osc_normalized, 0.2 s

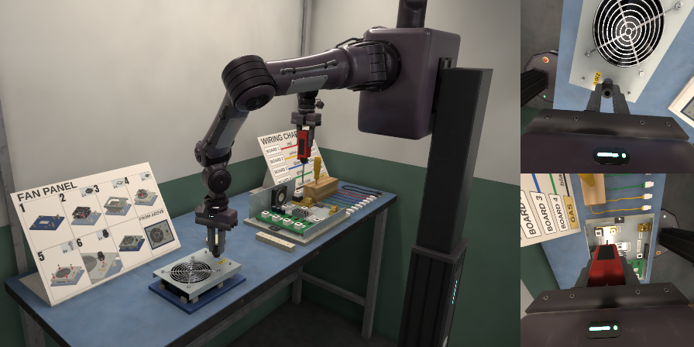R 477 -179 286, 0 0 -100, -100 1 0, 42. L 381 406 87, 0 0 -100, 97 24 0, 18. Base. Camera -345 1128 622, 60 -75 -29, -78 -63 3

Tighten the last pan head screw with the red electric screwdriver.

[-0.003, -0.001, 0.001, 0.000, 0.000, 0.000, 0.41, 0.000, 0.000, 0.000, 0.000, 0.000, 0.000, 0.84, 0.000, 0.000, 0.000]
